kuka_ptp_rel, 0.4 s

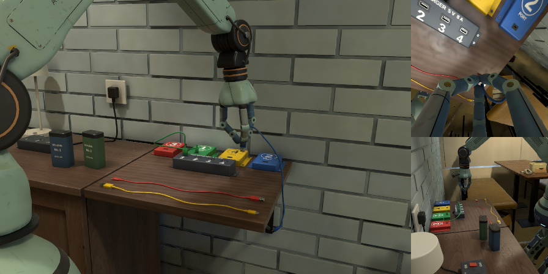R joints 30 28 91 -1 48 67, 454 -302 921, 3 -13 -99, -11 -99 13, 4, tips 0 -9 146, 9 4 146, -10 5 146. Torso joints 229. Base. Camera -418 -411 1159, 94 22 -26, 23 -97 1

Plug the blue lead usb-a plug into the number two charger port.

PTP_REL {A1 -6.18, A2 0.18, A3 0.28, A4 -2.73, A5 -0.16, A6 8.80}
GRIP(0.0)
